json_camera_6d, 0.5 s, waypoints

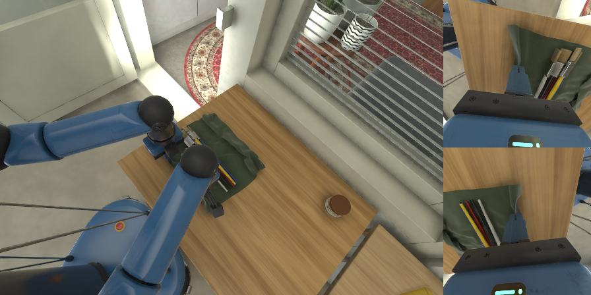R -65 126 644, -9 43 90, -76 56 -34, 2. L -163 23 684, -10 44 89, 76 -55 35, 2. Base. Camera 679, 9 -43 -90
{"right": {"position": [-0.065, 0.126, 0.644], "rotation": [0.647, 0.713, -0.272, -0.757, 0.556, -0.344], "gripper": 0.002}, "left": {"position": [-0.163, 0.023, 0.684], "rotation": [-0.645, -0.712, 0.278, 0.758, -0.549, 0.352], "gripper": 0.002}, "base": [0.000, 0.000, 0.000]}

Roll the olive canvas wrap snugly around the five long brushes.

{"right": {"position": [-0.049, 0.105, 0.627], "rotation": [0.646, 0.713, -0.272, -0.757, 0.555, -0.344], "gripper": 0.000}, "left": {"position": [-0.146, 0.001, 0.667], "rotation": [-0.645, -0.712, 0.278, 0.758, -0.550, 0.351], "gripper": 0.000}, "base": [0.000, 0.000, 0.000]}
